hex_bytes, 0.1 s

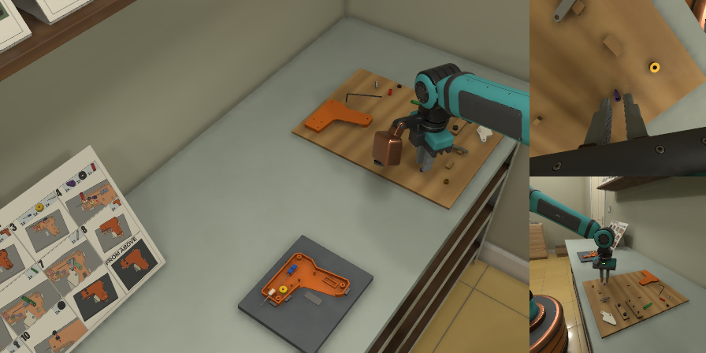R 336 1022 1002, 0 100 0, 35 0 -94, 17. Camera 1060, -3 73 69, 100 4 0

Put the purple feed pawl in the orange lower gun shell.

7F97F7827800800800D80
